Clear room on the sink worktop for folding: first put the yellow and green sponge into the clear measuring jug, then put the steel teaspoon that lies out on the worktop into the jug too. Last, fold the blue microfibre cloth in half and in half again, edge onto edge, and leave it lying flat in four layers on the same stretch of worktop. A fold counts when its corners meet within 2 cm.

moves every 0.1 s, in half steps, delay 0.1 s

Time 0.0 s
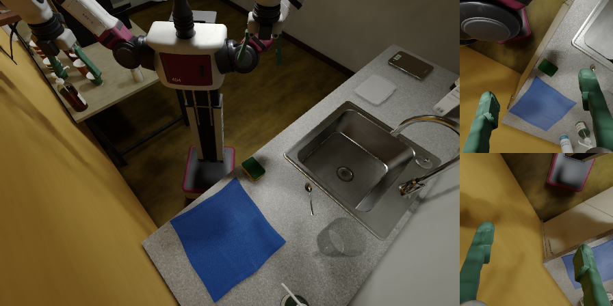C559 R386614384500600500600500493100e366569440 L522608392500600500600500493100e557570437

hold
R500494500 L500494500
R500482500e500482500 L500482500e500482500
R500466500e499466499 L500466500e501466499
R500456500e501456501 L500456500e499456501
R500450500e504456501 L500452500e494456503
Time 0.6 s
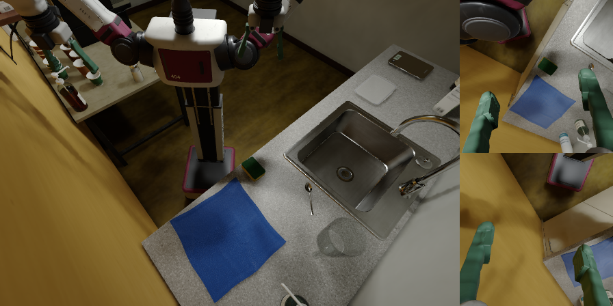C559 R386608384500600500600500493100e366564440 L522602392500600500600500493100e556566437

R500454500e503458500 L500454500e496458501
R500462500e500460500 L500460500e500460500
R500462500e500460500 L500462500e501460501
R500468500e496462499 L500468500e504464499
R500482500e493474499 L500482500e508474497
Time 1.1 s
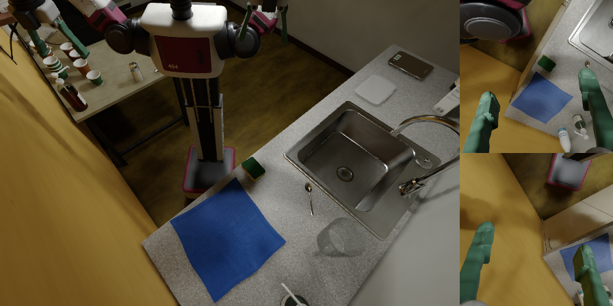C559 R386596384500600500600500493100e367553440 L522590392500600500600500493100e556554438

L500494500
hold
hold
hold
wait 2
L503500497500496500500
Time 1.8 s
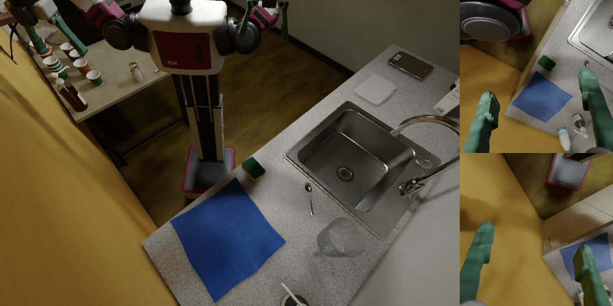C559 R386595384500600500600500493100e366549440 L522589392500600500600500493100e557551437

L508502491499490501500
L514502486497484503500
L518504481497478503500
L524506475497472503500
L526508470497466506500
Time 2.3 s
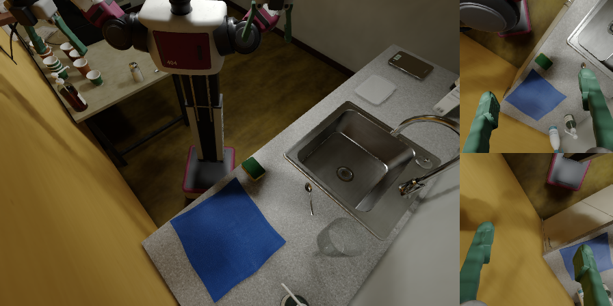C559 R386595384500600500600500493100e366549440 L524589389498600499600502505100e560553435

L530512465496460507500
L535516461497452509500
L537520455499446510500
L539526451500440511500
L540532447502434513500
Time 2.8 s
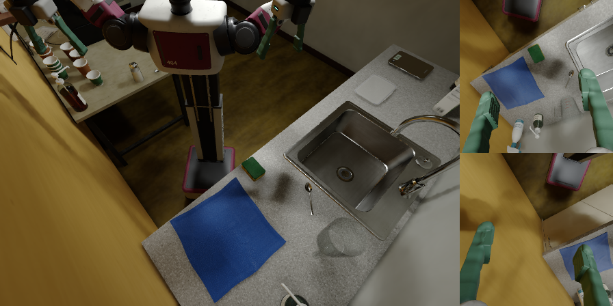C559 R386595384500600500600500493100e366550440 L534594377491599494585511551100e572565424

L543540444503430514500
L541548443506426514500
L540556441510420515500
L539566443514416517500e526576456
L534576444517412517500e523588453
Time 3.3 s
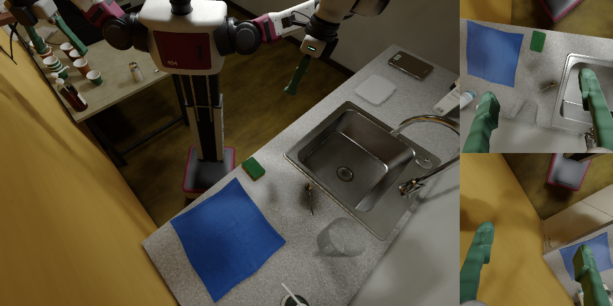C559 R386595384500600500600500493100e366550440 L544606363482598492536515592100e579579414

L530584446520410517500
L526592450526410516500
L518600456530410515500
L509606462534410513500
L502610469537412511500
